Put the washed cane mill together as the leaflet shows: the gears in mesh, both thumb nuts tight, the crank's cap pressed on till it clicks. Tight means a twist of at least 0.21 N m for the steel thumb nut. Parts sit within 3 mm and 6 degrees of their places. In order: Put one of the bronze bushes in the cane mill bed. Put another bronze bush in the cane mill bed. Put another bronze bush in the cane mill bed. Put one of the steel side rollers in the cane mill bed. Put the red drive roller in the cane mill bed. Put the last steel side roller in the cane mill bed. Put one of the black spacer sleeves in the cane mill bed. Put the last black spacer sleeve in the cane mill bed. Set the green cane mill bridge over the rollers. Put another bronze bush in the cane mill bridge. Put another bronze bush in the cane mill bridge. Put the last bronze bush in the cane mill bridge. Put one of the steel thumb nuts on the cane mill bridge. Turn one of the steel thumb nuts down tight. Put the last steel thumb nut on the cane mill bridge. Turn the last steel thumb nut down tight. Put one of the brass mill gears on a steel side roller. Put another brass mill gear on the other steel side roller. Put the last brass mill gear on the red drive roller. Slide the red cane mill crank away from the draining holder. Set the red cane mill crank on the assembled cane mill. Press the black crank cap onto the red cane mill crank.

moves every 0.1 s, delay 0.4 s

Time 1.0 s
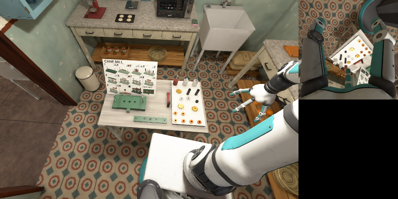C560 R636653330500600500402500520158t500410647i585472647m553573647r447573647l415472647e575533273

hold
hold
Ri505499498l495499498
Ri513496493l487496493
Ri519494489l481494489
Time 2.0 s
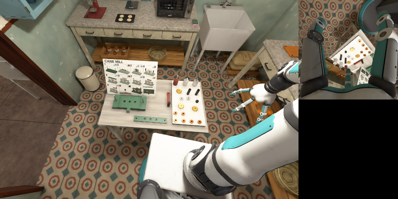C560 R636654330500600500402500521158t500410647i603467637m553573647r447573647l397467637e575533273

R499500499t500502500i502499497m499499500r501499500l498499497
R496502500t500505500m497496500r503496500
R491505502t500508500m495493500r505493500l499499499
R486511504500499500500t500510500m494492500r506492500
R483516505t500510500m494492500r506492500
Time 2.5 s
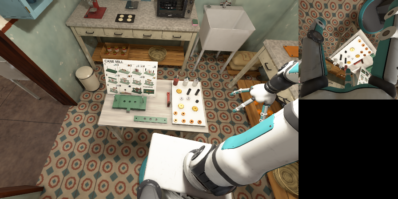C560 R636654330500600500402500521158t500411647i611464630m553572647r447572647l389464630e575533273

R479521506500499500500t500508500m494492500r506492500
R476524508500498500500t500506500m494491500r506491500
R474525508t500505500m494491500r506491500
R474526508501499500500t500506500m494491500r506491500
R474526507501499500500t500507500m493491500r507491500
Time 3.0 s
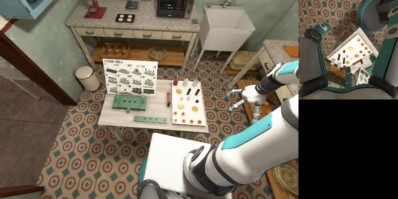C560 R628661333500600500402500519135t500425647i612464629m544561647r456561647l387463629e574534276

R474526507501498500500t500507500m493491500r507491500
R474526508t500508500m493491500r507491500
R474527507500499500500t500508500m493491500r507491500
R475527507500499500500t500508500m493491500r507491500
R475526507501498501500t500508499m493491495r507491495
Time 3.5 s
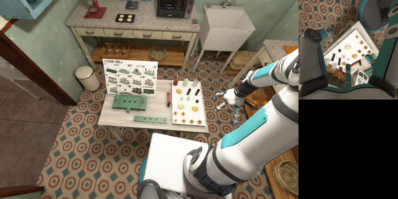C560 R614676338500600500401500516106t500435647i612464629m535547647r465547647l387463629e575537284

R475526507t500509499m493490491r507490491
R475527507500499500500t500510500m493491489r507491489
R475527507500499500500t500511498m494491490r506491490
R475526508501498500500t500511494m498496494r502496494
R476526507t500511490m498497497r502497497
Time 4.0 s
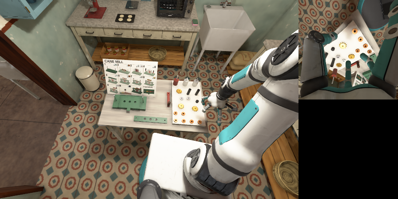C560 R599692343500600500401500514074t500447646i612464629m524533643r476533643l387463629e575542296

R476527507t500510489m498498499r502498499
R476527507500499501500t500510492
R476527507500498501500t500507499i500500501m497496498r503496498l501501501
R476527507501498500500t500497503m500499500r501499500l499500500
R477525506t500498499i500500501
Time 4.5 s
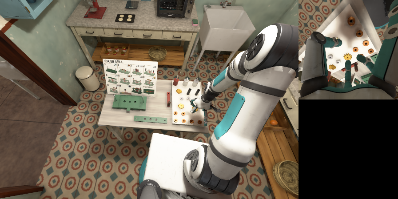C560 R584709348500600500401500511047t500466635i612464629m518524633r482524633l387463629e573551310

R481522505501499500500t500501497m500500501
R486518504t500507495i498501502m496495497r503495497l502501502
R491513503t500500499i500500499m500501500r499500500l500500499
R494508501500499501500t500502500m500501500r499500500
R497503500t500499501i503499497m502503502r498503502l497499497
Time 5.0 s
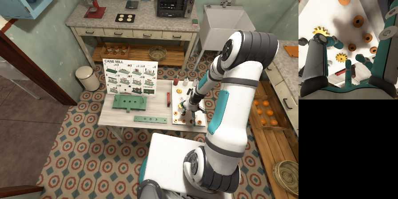C560 R573722352501600500400501509043t500468634i613463629m517523633r484523633l387463629e567562322

R500500499m501501501r499502501
hold
Rl497499497
hold
hold
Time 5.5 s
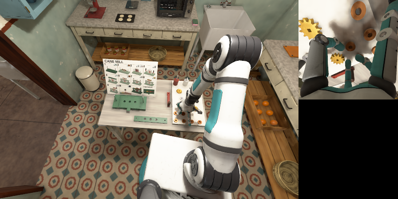C560 R569726353500600500400500508041t500471633i611464631m516523633r483523633l389464631e565566325

R501499498
hold
hold
R501499499
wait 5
R501504495
